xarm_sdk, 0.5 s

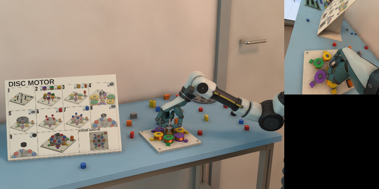R 564 -309 46, 3 25 -97, 98 -18 -2, 13, tips 17 28 106, 17 67 107, 6 44 67, -10 42 60, -21 40 54. Base. Camera 632 1271 781, 2 -94 -35, -100 -2 -1
arm.set_servo_cartesian([564.0, -308.6, 45.5, -179.0, -14.6, 79.6])
arm.set_gripper_position(111)
arm.move_thumb(17.5, 27.8, 106.3)
arm.move_index(17.4, 66.5, 107.1)
arm.move_middle(6.2, 44.0, 66.8)
arm.move_ring(-10.3, 41.6, 59.9)
arm.move_little(-21.5, 40.1, 54.2)
base.move(0.0, 0.0, 0.0)

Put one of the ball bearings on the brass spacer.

arm.set_servo_cartesian([564.0, -309.1, 32.9, -179.0, -14.6, 79.6])
arm.set_gripper_position(0)
arm.move_thumb(17.6, 30.8, 105.3)
arm.move_index(17.5, 64.3, 106.3)
arm.move_middle(6.3, 44.2, 66.1)
arm.move_ring(-10.4, 41.6, 59.8)
arm.move_little(-21.1, 40.1, 54.4)
base.move(0.0, -0.1, 0.0)
